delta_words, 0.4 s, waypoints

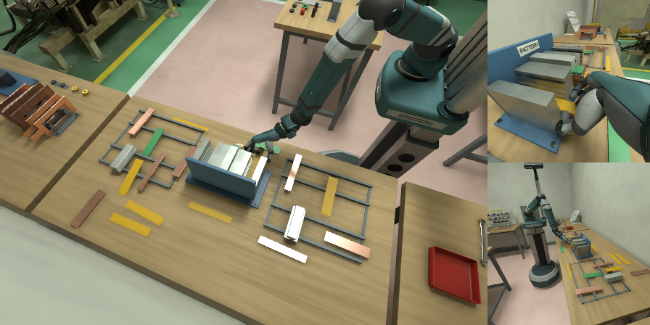R 44 785 460, -23 74 -64, -93 3 37, 19, tips 17 23 107, 17 70 108, 7 44 71. Base. Camera 842, -1 87 50, 100 1 0

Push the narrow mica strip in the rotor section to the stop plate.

R right 5 down 3 away 12 tipaway 2 tipright 1 close 1t500500500i500500500m500499503 B500500500
